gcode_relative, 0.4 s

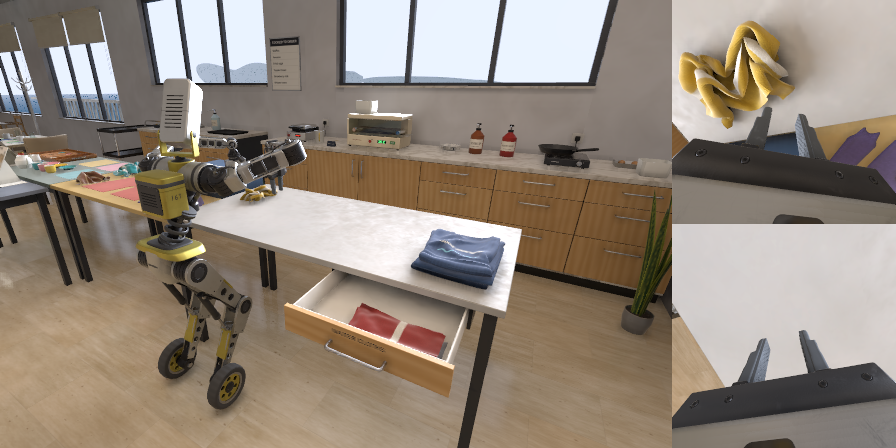R 390 -209 985, 9 2 -100, 100 1 9, 42. L 548 210 948, 10 -1 -99, -86 49 -10, 34. Base. Camera -861 -1248 1448, 81 46 -37, 50 -87 1

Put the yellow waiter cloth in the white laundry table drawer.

T2 G91 G1 X5.7 Y6.2 Z-22.6 A1.3 B2.3 C-14.7 S30.1
